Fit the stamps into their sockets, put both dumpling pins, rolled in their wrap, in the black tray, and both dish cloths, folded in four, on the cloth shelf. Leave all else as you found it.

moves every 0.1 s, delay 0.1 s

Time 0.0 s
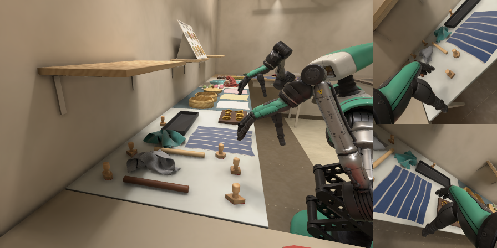C519 R578546495500600500411500546096t515488623i521606624m504606625r487607622l472604602e639539548 L557562396500600500589500454096t515512623i521394624m504394625r487393622l472396602e610584352

hold
B502496500
B505485500
B510470500
B515458499
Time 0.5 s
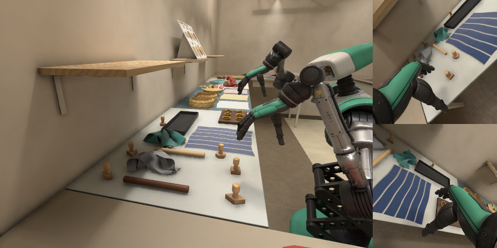C519 R579546498500600501411500546096t515488623i521606624m504606625r487607622l472604602e639539551 L558563399500600500589500454096t515512623i521394624m504394625r487393622l472396602e611584355

B518451499
B518448500
L500500499 B517449500
R501499498 B516455499
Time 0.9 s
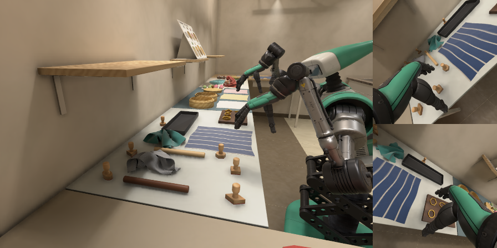C519 R582547522500600500411500546096t515488623i521606624m504606625r487607622l472604602e642539572 L561562423500600500589500454096t515512623i521394624m504394625r487393622l472396602e614584376

B512465499
B507479500
hold
hold
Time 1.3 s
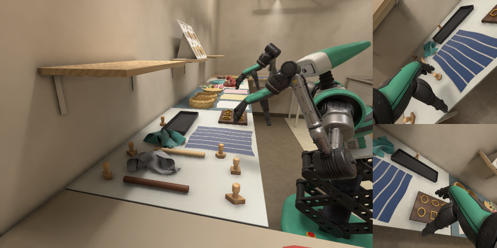C519 R585547537500600499412500547096t515488623i521606624m504606625r487607622l472604602e645539588 L563562438500600499588499453096t515512623i521394624m504394625r487393622l472396602e616584392

hold
hold
hold
hold
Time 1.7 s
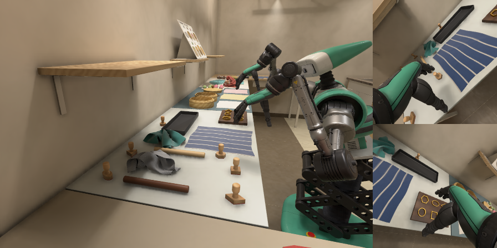C519 R585547535500600500411500547096t515488623i521606624m504606625r487607622l472604602e645539588 L563562436500600500588500453096t515512623i521394624m504394625r487393622l472396602e616584393

hold
hold
hold
hold
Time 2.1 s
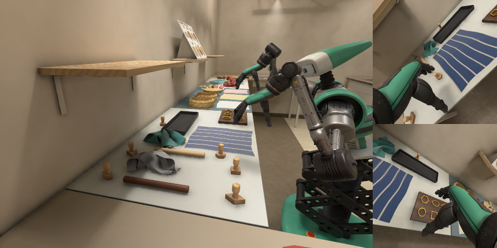C519 R584547535500600500411500547096t515488623i521606624m504606625r487607622l472604602e645539588 L563562436500600500589500453096t515512623i521394624m504394625r487393622l472396602e616584393

hold
R500500499499500500500
R500502498497499500500
R501503496495497499500e503501505
R502505494492496499500e506499508
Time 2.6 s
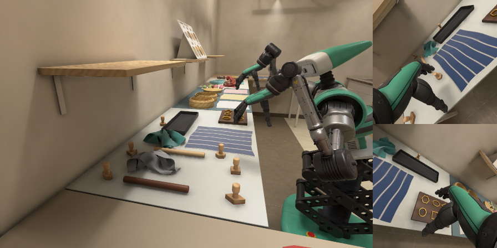C519 R584547535500600498411501546096t515488623i521606624m504606625r487607622l472604602e645540589 L563562436500600500589500453096t515512623i521394624m504394625r487393622l472396602e616584393

R502505492489496499500e507501510
R504506490487495499500e507504511
R505507488484495498500e508506513
R507505485481495497500e510505514
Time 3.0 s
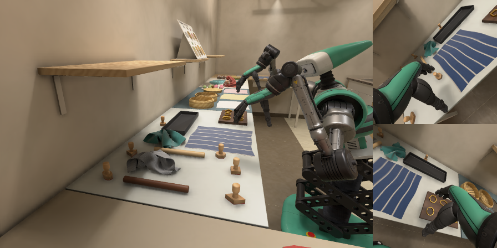C519 R586549531503599483408509539096t515488623i521606624m504606625r487607622l472604602e648540593 L563562436500600500589500453096t515512623i521394624m504394625r487393622l472396602e616584393

R510503483478495496500e513504516
R514499481474495496500e515506518
R516496480471496495500e517509520
R517491480468498493500e519509520
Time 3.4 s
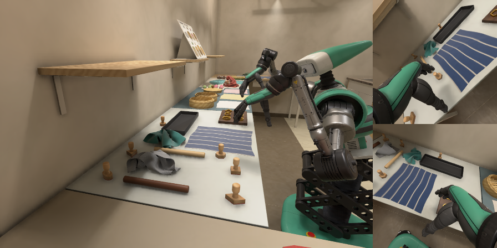C519 R590551522510588453407525526096t515488623i521606624m504606625r487607622l472604602e653542600 L563562436500600500588500453096t515512623i521394624m504394625r487393622l472396602e616584393

R519484482465500491500e521510520
R520476485462501489500e524509520
R519468489459503488500e527508520
R515461496457506486500e529510520
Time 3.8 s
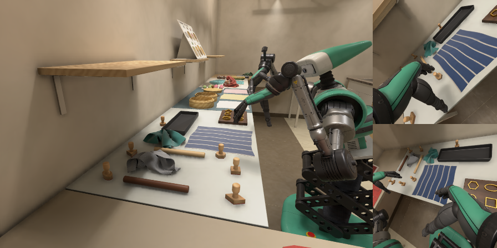C519 R599543512520552417411546507096t515488623i521606624m504606625r487607622l472604602e662546608 L563562436500600500589500453096t515512623i521394624m504394625r487393622l472396602e616584393

R510457506455509483500e529512518
R504453517454511481500e533512518
R498452530452513480500e534511515
R490454543452515479500e534510513
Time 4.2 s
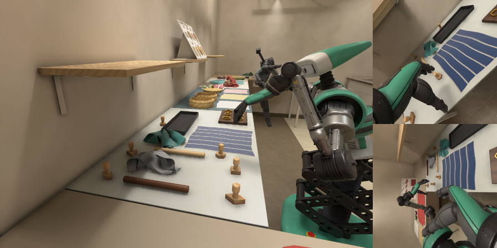C519 R603522514512485402424562481096t515488623i521606624m504606625r487607622l472604602e675550616 L563562436500600500588500453096t515512623i521394624m504394625r487393622l472396602e616584393

R483461555453517478500e533509511
R477470565455518478500e530508508
R474479573457518479500e528506506
R474489578459519479500
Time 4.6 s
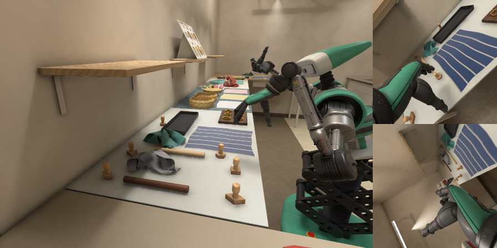C519 R594503538476427436437562454096t515488623i521606624m504606625r487607622l472604602e689554621 L563562436500600500588500453096t515512623i521394624m504394625r487393622l472396602e616584393

R475503581462520478500
R479515582463520477500e523503502
R484527582464521476500e522503501
R490538579465520474500e520503500
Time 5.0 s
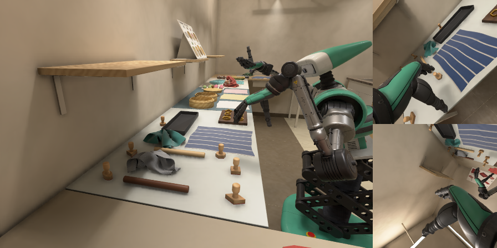C519 R582503574439421495440551438096t515488623i521606624m504606625r487607622l472604602e700555623 L563562436500600500588500453096t515512623i521394624m504394625r487393622l472396602e616584393

R497544575464519474500
R502548570461519474500
R507547563458519475500
R511546555454518476500
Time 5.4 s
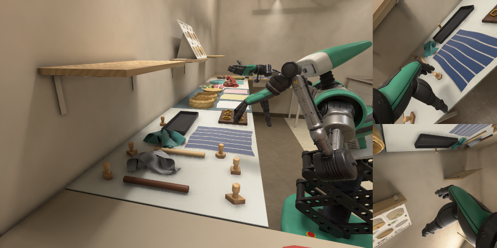C519 R579523609422462549438539431096t515488623i521606624m504606625r487607622l472604602e708556623 L563562436500600500588500453096t515512623i521394624m504394625r487393622l472396602e616584393

R516543545452518477500e498501500
R521538535451518479500e496502500
R526531525452519481500e495500500
R529522517456519483500e495501501
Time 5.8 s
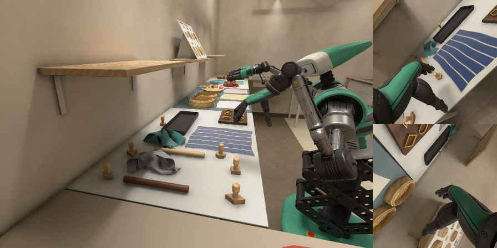C519 R586545631438534570428511431096t515488623i521606624m504606625r487607622l472604602e709556622 L563562436500600500589500453096t515512623i521394624m504394625r487393622l472396602e616584393

R529515512461519485500
R528508510465519487500
R527500507469518489500
R527499505473517489500e494499500
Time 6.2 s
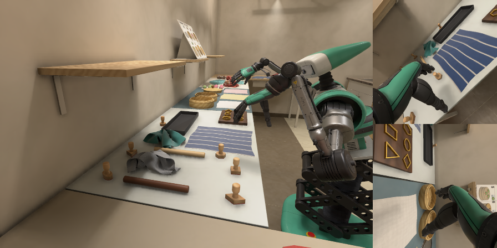C519 R600554636469582547412493453096t515488623i521606624m504606625r487607622l472604602e707556623 L563562436500600500588500453096t515512623i521394624m504394625r487393622l472396602e616584392

R524499503477516490500e494502500
R520499502480514491500
R518498501483511492500
R515497501486509494500
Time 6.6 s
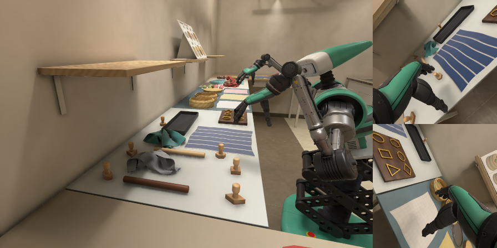C519 R611555636490598518403494478096t515488623i521606624m504606625r487607622l472604602e706556623 L563562436500600500589500453096t515512623i521394624m504394625r487393622l472396602e616584393

R512497500489508495500
R509498499493505496500
R506498500496503497500e497502500
hold
